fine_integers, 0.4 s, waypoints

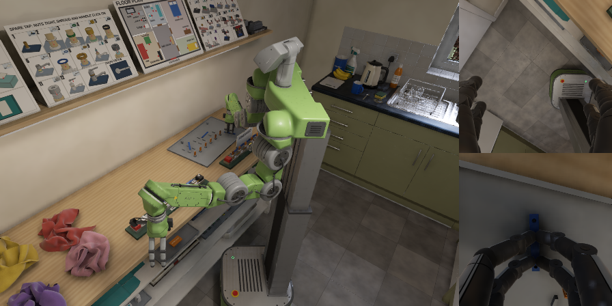R 175 -727 886, 0 0 -100, 32 95 0, 0, tips 18 -6 145, 18 7 145, -18 7 146, -18 -8 146. L 480 420 1147, 0 0 -100, 0 -100 0, 126, tips 18 74 147, 18 -74 147, -18 -74 147, -18 74 147. Base. Camera 311 1092 2068, -6 -80 -60, -100 4 5
17466,-72672,88629,5161,30977,50,0,1829,-568,14526,1842,699,14541,-1842,697,14593,-1842,-802,14606,47992,42032,114674,-31396,2,27,12610,1842,7399,14658,1842,-7408,14654,-1842,-7408,14654,-1842,7406,14655,0,0,0

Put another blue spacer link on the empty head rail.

18767,-70434,92261,4408,31098,31,2,1829,348,14103,1842,-948,13742,-1842,-1050,13692,-1842,1005,13702,47973,42053,114682,-31408,2,16,12610,1842,7399,14658,1842,-7408,14654,-1842,-7408,14654,-1842,7406,14654,-10,-9,-2
